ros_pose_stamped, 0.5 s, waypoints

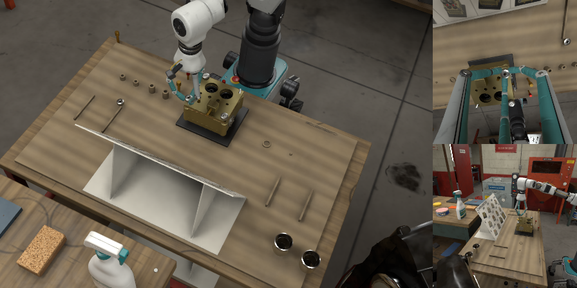R 674 63 141, 0 0 -100, -57 -82 -1, 15, tips 0 -13 199, 12 7 199, -12 7 199. Base. Camera 1451 535 1250, -51 -24 -83, -51 86 7
pose: {position: {x: 0.6745, y: 0.0627, z: 0.1405}, orientation: {x: -0.955, y: 0.298, z: -0.001, w: 0.003}}
gripper: {position: 0.0149}
thumb: {thumb_x: 0.0000, thumb_y: -0.0133, thumb_z: 0.1987}
index: {index_x: 0.0123, index_y: 0.0074, index_z: 0.1991}
middle: {middle_x: -0.0122, middle_y: 0.0066, middle_z: 0.1992}
base: {forward: 0.0000, left: 0.0000, turn_left: 0.000}

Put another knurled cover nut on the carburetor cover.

pose: {position: {x: 0.6739, y: 0.0621, z: 0.1401}, orientation: {x: -0.955, y: 0.298, z: -0.001, w: 0.003}}
gripper: {position: 0.0000}
thumb: {thumb_x: 0.0000, thumb_y: -0.0056, thumb_z: 0.1963}
index: {index_x: 0.0009, index_y: 0.0007, index_z: 0.1951}
middle: {middle_x: -0.0002, middle_y: 0.0006, middle_z: 0.1947}
base: {forward: -0.0001, left: 0.0001, turn_left: 0.000}
